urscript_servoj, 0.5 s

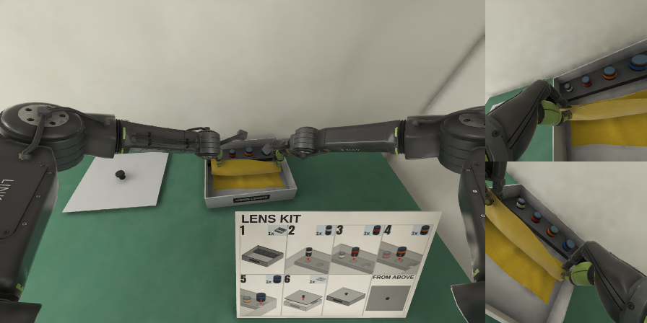R joints 95 33 -122 89 -125 38 -111, 588 -147 88, 1 2 -100, 98 20 1, 0, tips 11 43 125, 19 51 126, 6 45 63, -10 43 56, -22 42 51. L joints 94 18 -120 85 53 -57 109, 595 70 93, 5 -14 -99, -95 -31 0, 0, tips 12 -40 125, 18 -53 126, 7 -45 63, -10 -43 56, -22 -42 51. Torso joints 473. Base. Camera 105 -3 621, 68 -2 -73, -3 -100 0
servoj([1.6641, 0.5784, -2.1363, 1.5549, -2.1807, 0.6545, -1.9295]) # right
rq_move(255) # right
set_thumb([0.011, 0.043, 0.125]) # right
set_index([0.019, 0.051, 0.126]) # right
set_middle([0.006, 0.045, 0.063]) # right
set_ring([-0.010, 0.043, 0.056]) # right
set_little([-0.022, 0.042, 0.051]) # right
servoj([1.6447, 0.3162, -2.1030, 1.4847, 0.9219, -0.9898, 1.8998]) # left
rq_move(255) # left
set_thumb([0.012, -0.040, 0.125]) # left
set_index([0.018, -0.053, 0.126]) # left
set_middle([0.007, -0.045, 0.063]) # left
set_ring([-0.010, -0.043, 0.056]) # left
set_little([-0.022, -0.042, 0.051]) # left
set_torso([0.473])
set_base([0.000, 0.000, 0.0000])

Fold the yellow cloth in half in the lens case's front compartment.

servoj([1.6734, 0.5216, -2.1200, 1.4214, -2.0332, 0.6354, -2.0237]) # right
set_thumb([0.016, 0.057, 0.120]) # right
set_index([0.020, 0.037, 0.120]) # right
set_middle([0.006, 0.044, 0.063]) # right
set_ring([-0.010, 0.043, 0.055]) # right
set_little([-0.021, 0.042, 0.051]) # right
servoj([1.6276, 0.2962, -2.0637, 1.3631, 0.9613, -0.9826, 1.8987]) # left
set_thumb([0.016, -0.054, 0.121]) # left
set_index([0.019, -0.039, 0.122]) # left
set_little([-0.021, -0.042, 0.051]) # left
set_torso([0.474])
set_base([0.000, 0.000, 0.0001])
